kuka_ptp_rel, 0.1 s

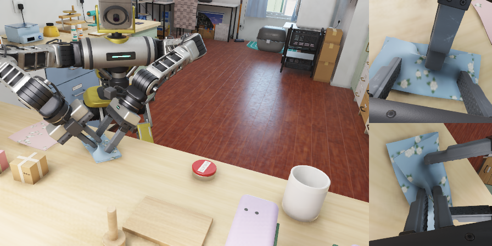R joints 103 38 -105 63 -41 81 -171, 539 -171 25, -11 59 -80, -15 78 60, 10. L joints 107 1 -113 63 139 -43 145, 535 -147 18, 12 -63 -76, -98 -18 0, 79. Torso joints 240. Camera 1265 -230 466, -80 37 -47, 39 92 6

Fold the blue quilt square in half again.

R: PTP_REL {A1 1.11, A2 -0.01, A3 -0.69, A4 -2.19, A5 -0.01, A6 2.23, A7 -0.25}
R: GRIP(9.7)
L: PTP_REL {A1 0.14, A2 0.04, A3 -0.13, A4 0.28, A5 -0.17, A6 0.29, A7 0.15}
L: GRIP(87.0)
